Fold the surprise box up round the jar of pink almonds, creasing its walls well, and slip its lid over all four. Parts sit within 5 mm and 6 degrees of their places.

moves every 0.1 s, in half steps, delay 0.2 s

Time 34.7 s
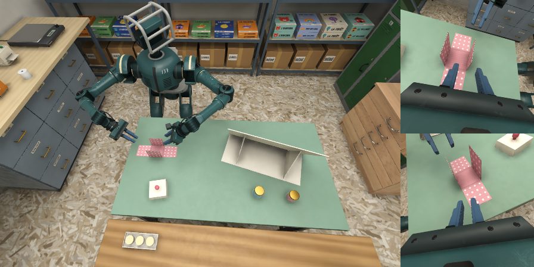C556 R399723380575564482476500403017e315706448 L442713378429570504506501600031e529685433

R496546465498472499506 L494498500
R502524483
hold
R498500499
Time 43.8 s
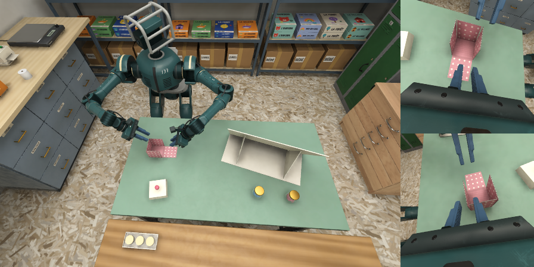C556 R423712381571570494494498400028e334698434 L458717370436577504506501600020e530685433

L523582488501500490500
L508558494501500493500
hold
R500498500499500502500 L500500500
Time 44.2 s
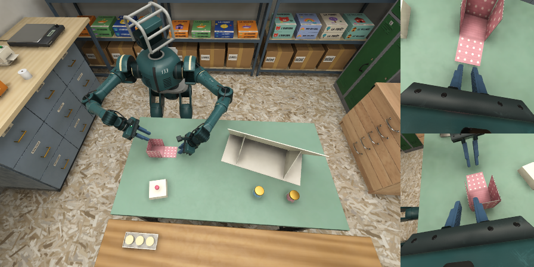C556 R423712381571570495494498400028e333698434 L464731367442581504507500600020e530690433

hold
hold
R513516498501498498496
R524528497501498498492
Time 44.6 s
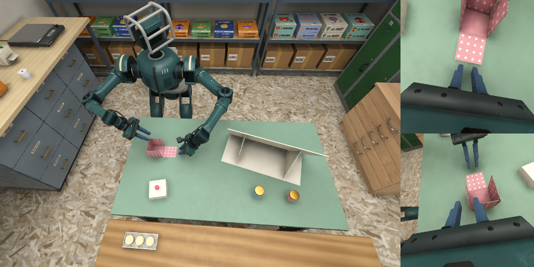C556 R423712381571570494494497400028e334697434 L464731367442581504507500600020e530689433

R527530497
R520520498
R511510499
hold
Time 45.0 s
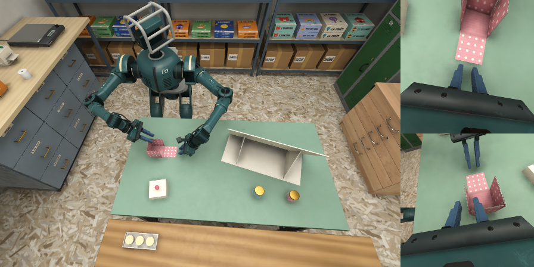C556 R427717381571570495495498400028e337700432 L464731367442582504507500600020e530689433

R500500500
R499500502500500500480
hold
hold
